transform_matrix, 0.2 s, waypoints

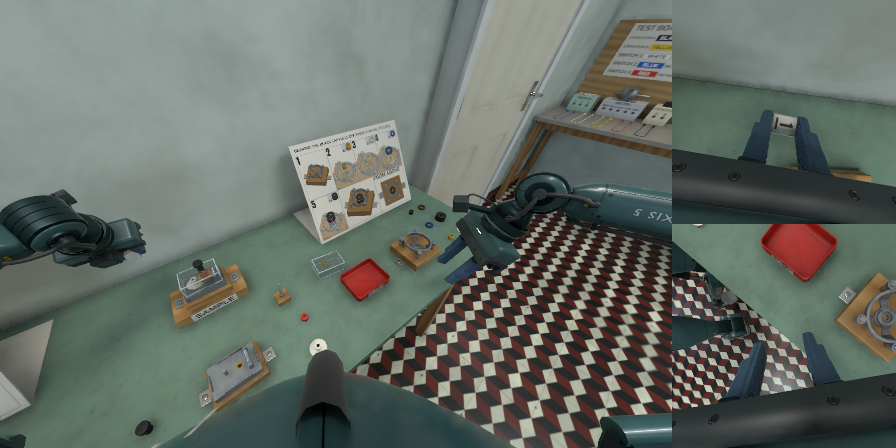R 401 -253 128, 2 40 -92, 100 -7 -1, 42. L 468 443 135, 50 26 -83, 47 -88 1, 26. Base. Camera 113 -3 510, 75 -3 -66, -4 -100 0
right matrix: 0.071 0.997 0.023 0.401 0.915 -0.075 0.397 -0.253 0.398 -0.007 -0.918 0.128; gripper: 0.042
left matrix: 0.727 0.472 0.499 0.468 0.394 -0.882 0.260 0.443 0.563 0.008 -0.826 0.135; gripper: 0.026
base: 0.000 0.000 0.000

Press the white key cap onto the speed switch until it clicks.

left matrix: 0.723 0.478 0.499 0.468 0.399 -0.878 0.263 0.443 0.564 0.009 -0.826 0.134; gripper: 0.013
